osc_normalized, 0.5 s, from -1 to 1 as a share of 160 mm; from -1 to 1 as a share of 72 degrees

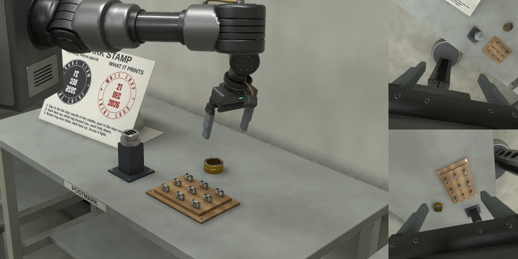R 307 -531 236, 7 21 -97, -84 54 5, 110. L 312 -50 510, 0 0 -100, 0 -100 0, 110. Camera -1116 -1026 890, 85 35 -40, 38 -92 1

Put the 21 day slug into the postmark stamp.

[0.122, 0.334, -0.187, 0.006, -0.075, 0.440, -1.00, 0.000, 0.000, 0.000, 0.000, 0.000, 0.000, -1.00]
